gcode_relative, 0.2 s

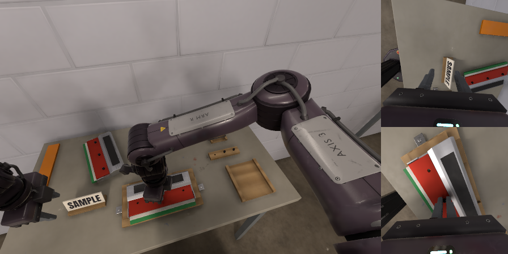R 379 68 53, 0 0 -100, 98 -20 0, 8. L 351 368 124, 16 3 -99, 97 17 16, 50. Base. Camera 135 -5 627, 69 -8 -72, -11 -99 0

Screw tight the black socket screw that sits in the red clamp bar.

T1 G91 G1 X0.4 Y-0.1 Z-0.1 A0.1 B0.0 C-23.7 S0.0
